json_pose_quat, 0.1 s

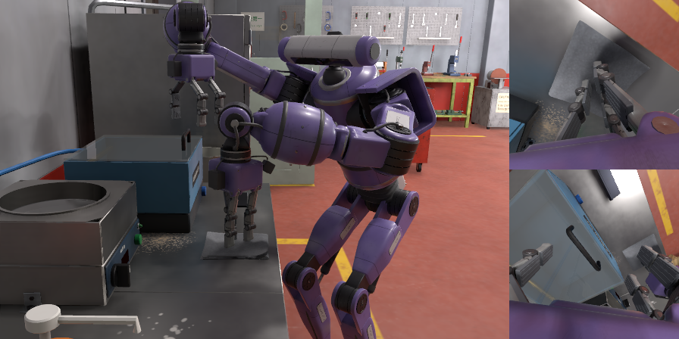R 624 -80 240, 1 1 -100, 2 100 1, 128. L 696 155 31, 0 0 -100, 5 100 0, 12. Camera 1349 853 425, -69 -68 -25, -70 71 1
{"right": {"position": [0.624, -0.080, 0.240], "rotation": [0.004, 0.010, 1.000, 0.004], "gripper": 0.128}, "left": {"position": [0.696, 0.155, 0.031], "rotation": [0.000, -0.024, -1.000, 0.001], "gripper": 0.012}}

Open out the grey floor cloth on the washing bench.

{"right": {"position": [0.626, -0.064, 0.236], "rotation": [0.013, 0.032, 0.999, 0.013], "gripper": 0.102}, "left": {"position": [0.701, 0.164, 0.047], "rotation": [-0.003, -0.077, -0.997, 0.009], "gripper": 0.015}}
